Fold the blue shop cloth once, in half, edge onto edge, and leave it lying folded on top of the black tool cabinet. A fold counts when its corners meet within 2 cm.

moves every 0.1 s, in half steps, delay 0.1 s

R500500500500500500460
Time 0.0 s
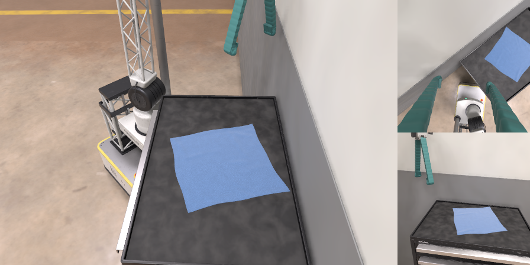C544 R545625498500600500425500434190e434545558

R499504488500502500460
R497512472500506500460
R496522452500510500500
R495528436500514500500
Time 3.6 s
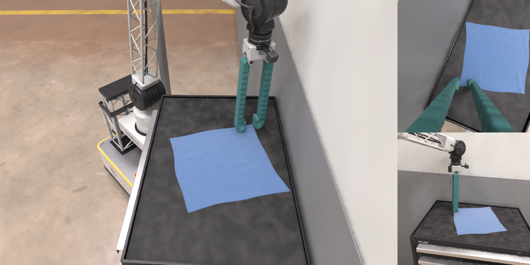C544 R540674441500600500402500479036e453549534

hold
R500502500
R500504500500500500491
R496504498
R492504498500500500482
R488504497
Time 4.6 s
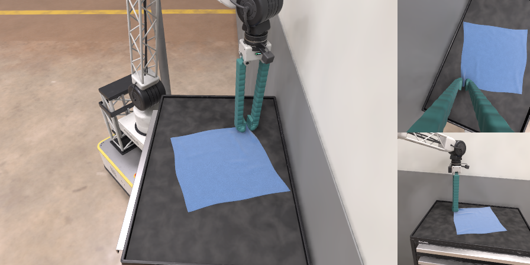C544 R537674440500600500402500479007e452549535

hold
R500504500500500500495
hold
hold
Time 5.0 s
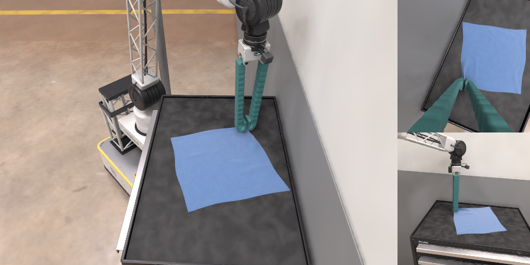C544 R537674440500600500402500479002e452549535

hold
hold
R500502500
R498492500
R492480498
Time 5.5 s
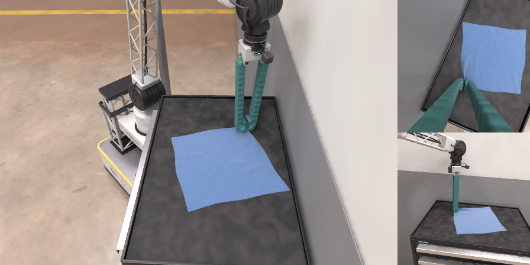C544 R537674440500600500402499479002e452549535

R484464497
R478456495
R484468497
R494488498
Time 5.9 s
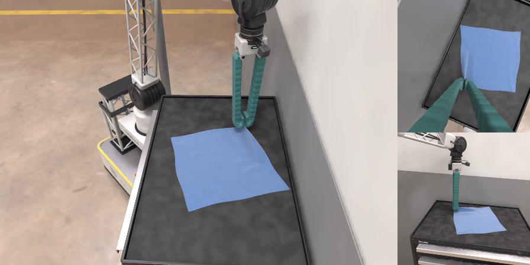C544 R534668439500600500402500479002e449548536

hold
hold
hold
hold
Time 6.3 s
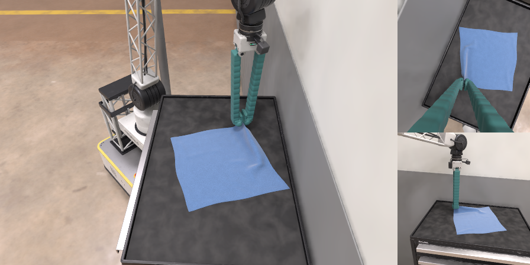C544 R533666439500600500402500479002e449548536

hold
hold
hold
hold
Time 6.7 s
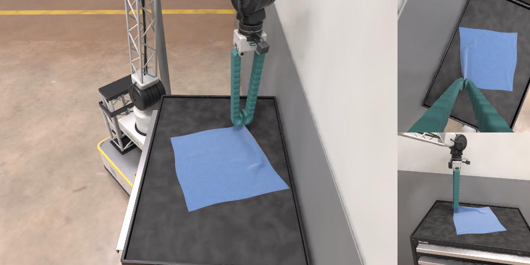C544 R533666439500600500402500479002e449548536

hold
hold
hold
R484474497
R468446493
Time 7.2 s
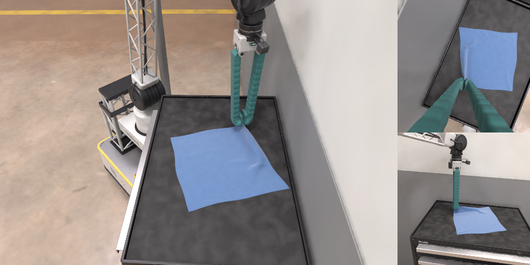C544 R533666439500600500402500479002e449548537

R446428490
R427430487
R411442484
R403458482
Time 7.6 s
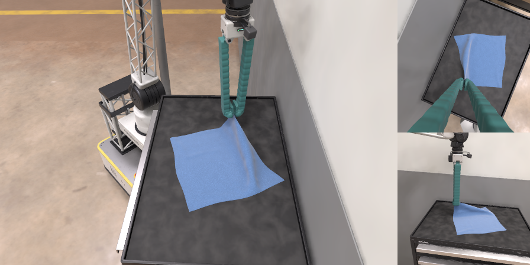C544 R522653437501600500402501479002e443547540

R395480481
R393500481
R397528481
R405548482
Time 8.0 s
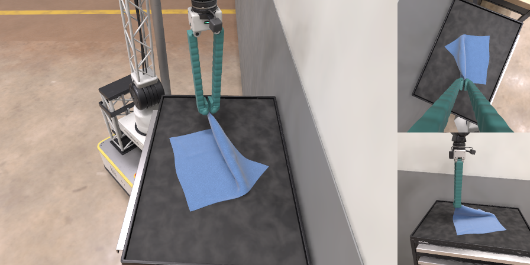C544 R501648433503600500402503479002e436546546

R419566484
R435576489
R454574492498500504500
R468562493
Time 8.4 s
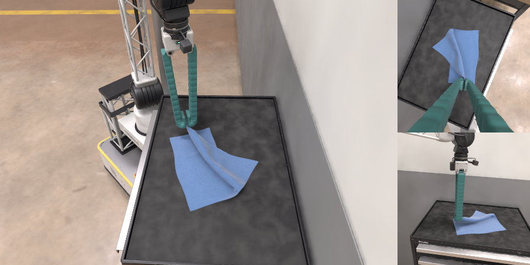C544 R484661430502600501402502479002e433546548

R482546497
R490532498
R496516500
hold
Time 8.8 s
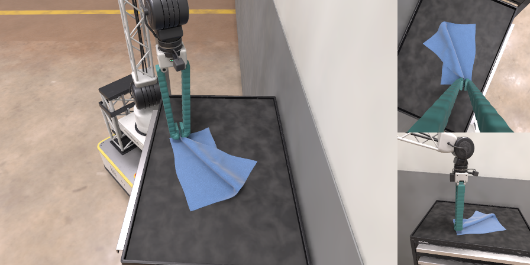C544 R479671429500600500402500479002e433546548

R500500500
hold
hold
hold
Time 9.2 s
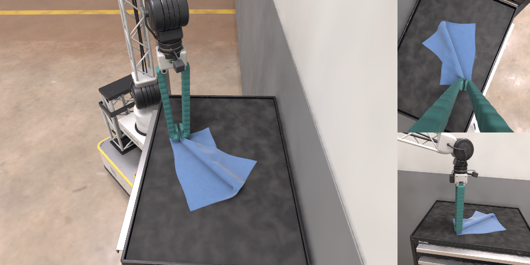C544 R479672429500600500402500479002e433546548

hold
hold
hold
hold
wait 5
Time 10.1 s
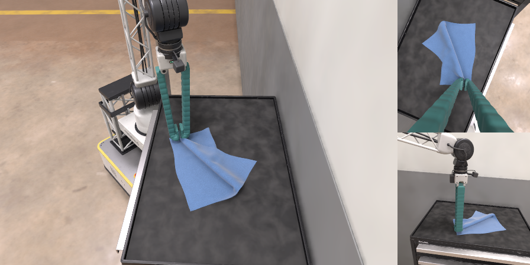C544 R479672429500600500402500479002e433546548

hold
hold
hold
hold
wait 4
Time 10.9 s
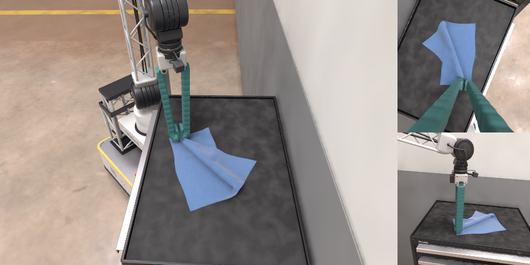C544 R479672429500600500402500479002e433546548

hold
hold
hold
hold
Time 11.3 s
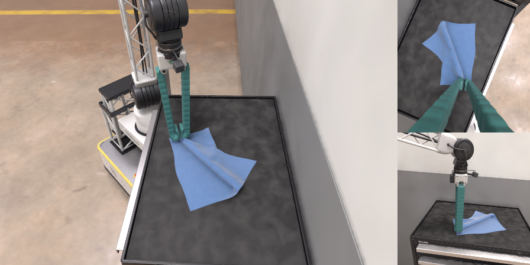C544 R479672429500600500402500479002e433546548

hold
hold
hold
hold
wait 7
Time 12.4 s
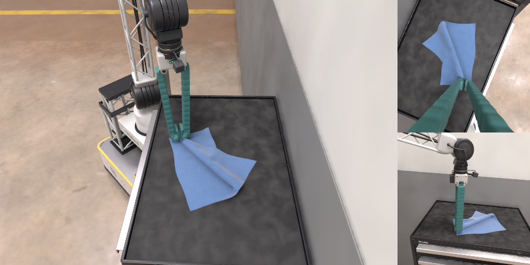C544 R479672429500600500402500479002e433546548

hold
hold
hold
hold
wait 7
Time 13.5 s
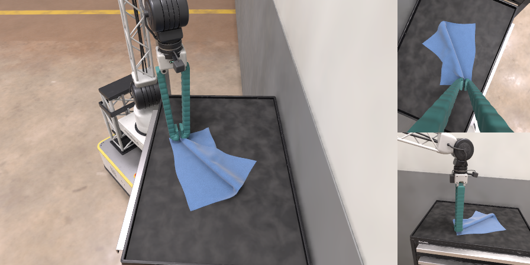C544 R479672429500600500402500479002e433546548

hold
hold
hold
hold
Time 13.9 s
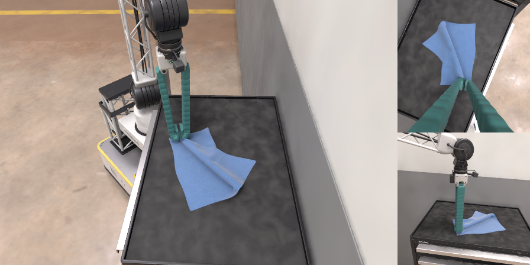C544 R479672429500600500402500479002e433546548

hold
hold
hold
hold
hold
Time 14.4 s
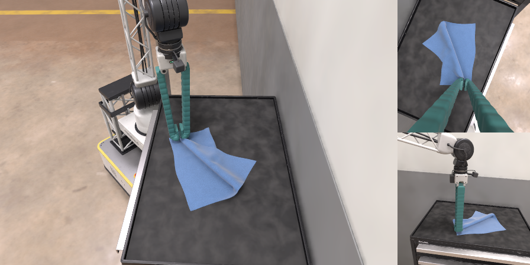C544 R479672429500600500402500479002e433546548

hold
hold
hold
hold
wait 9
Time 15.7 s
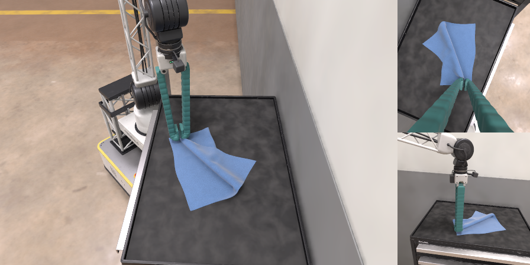C544 R479672429500600500402500479002e433546548

hold
hold
hold
hold
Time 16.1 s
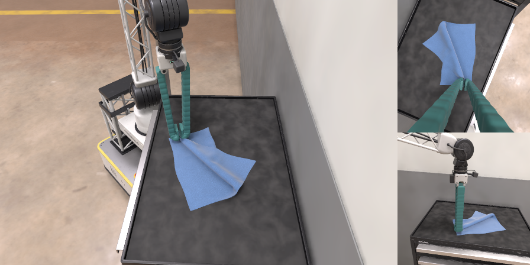C544 R479672429500600500402500479002e433546548

hold
hold
hold
hold
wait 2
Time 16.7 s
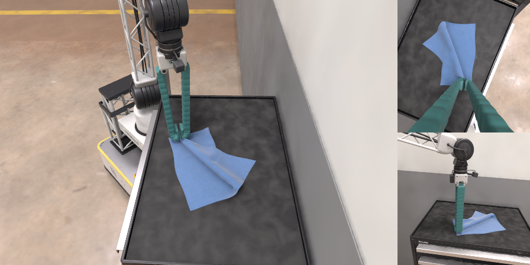C544 R479672429500600500402500479002e433546548

hold
hold
hold
hold
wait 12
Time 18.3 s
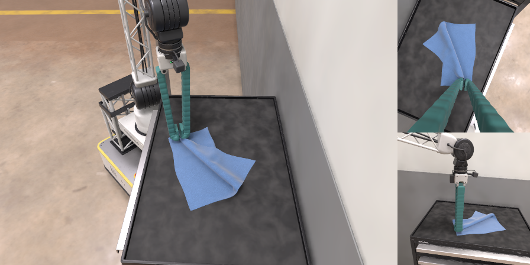C544 R479672429500600500402500479002e433546548

hold
hold
hold
hold
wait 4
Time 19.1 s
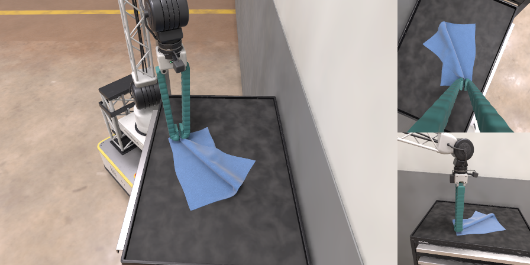C544 R479672429500600500402500479002e433546548

hold
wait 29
R500500500500500500522
hold
hold
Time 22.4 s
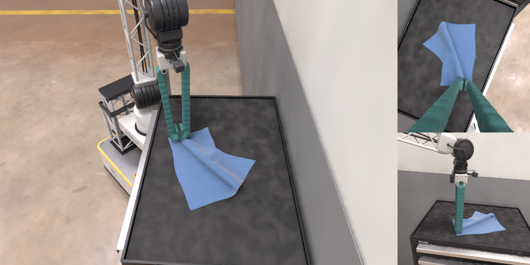C544 R479672429500600500402500479002e433546548

hold
hold
hold
hold
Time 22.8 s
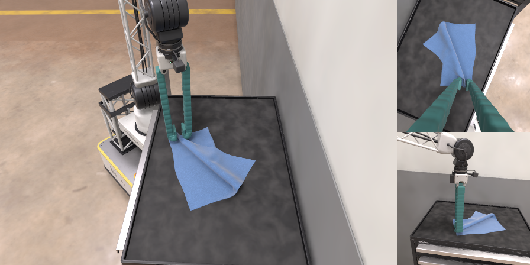C544 R479672429500600500402500479022e433546548

hold
R500492500500500500512
R500474502
R506458500
R520454493
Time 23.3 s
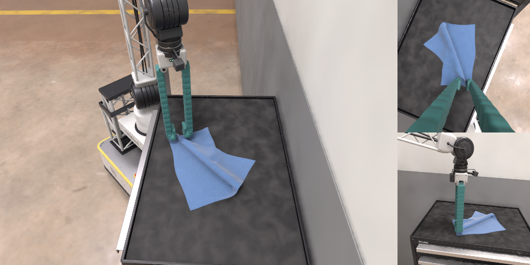C544 R479670429500600500402500479024e433546549

R539458482500498500500
R561466471502496500500
R578476462502494500500
R590484456502494500500
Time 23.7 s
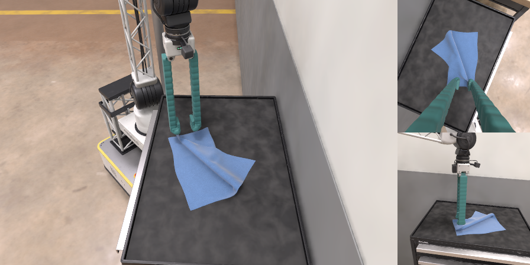C544 R487660426500600500403500477036e435546544

R594490456500494498500
R594496456500494498500
R592500456500494496500
R592506454500496496500
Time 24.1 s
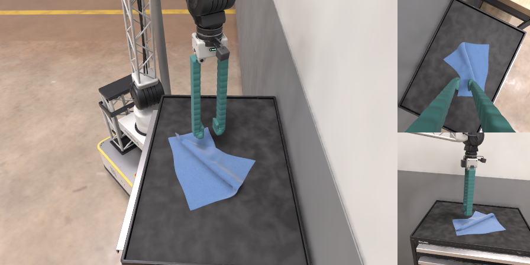C544 R506658417498600500404499473036e445549530

R592508456500496496500
R592514456500494496500
R588522458498494496500
R575528465498496496500
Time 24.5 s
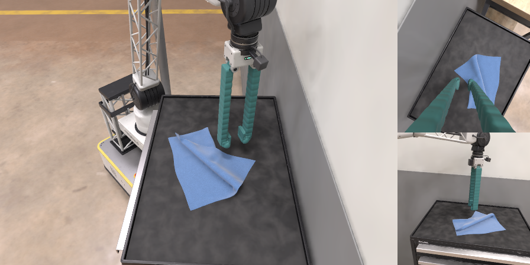C544 R526659408499600501405499469036e457554515

R559532473500496496500
R537534480
R520530489498498498500
R506514498
